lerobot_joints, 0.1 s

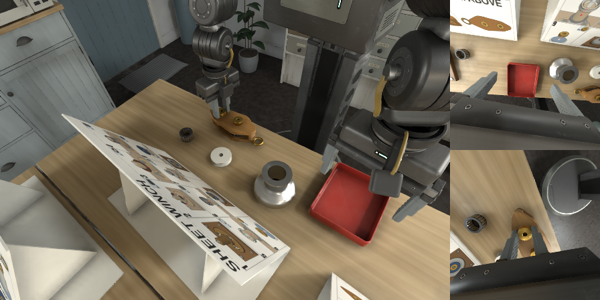R joints 115 -1 -128 108 -46 13 -71, 458 -43 58, 0 0 -100, -100 7 0, 27. L joints 121 44 -116 98 -84 21 140, 524 372 192, 0 0 -100, 0 -100 0, 110. Torso joints 722. Base. Camera 795 387 546, -39 -50 -78, -73 68 -8
{"right_j1.pos": 115.1, "right_j2.pos": -1.2, "right_j3.pos": -128.5, "right_j4.pos": 107.6, "right_j5.pos": -46.4, "right_j6.pos": 13.5, "right_j7.pos": -70.5, "right_grip.pos": 24, "left_j1.pos": 121.1, "left_j2.pos": 44.4, "left_j3.pos": -116.1, "left_j4.pos": 98.0, "left_j5.pos": -83.7, "left_j6.pos": 21.0, "left_j7.pos": 139.7, "left_grip.pos": 100, "t1.pos": 722.4, "forward.pos": 0.0, "left.pos": 0.0, "turn_left.pos": 0.0}

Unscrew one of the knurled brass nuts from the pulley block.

{"right_j1.pos": 114.9, "right_j2.pos": -1.1, "right_j3.pos": -128.3, "right_j4.pos": 107.4, "right_j5.pos": -46.7, "right_j6.pos": 13.5, "right_j7.pos": -99.4, "right_grip.pos": 0, "left_j1.pos": 121.1, "left_j2.pos": 44.4, "left_j3.pos": -116.1, "left_j4.pos": 98.0, "left_j5.pos": -83.7, "left_j6.pos": 21.0, "left_j7.pos": 139.7, "left_grip.pos": 100, "t1.pos": 722.8, "forward.pos": 0.0, "left.pos": 0.0, "turn_left.pos": 0.0}
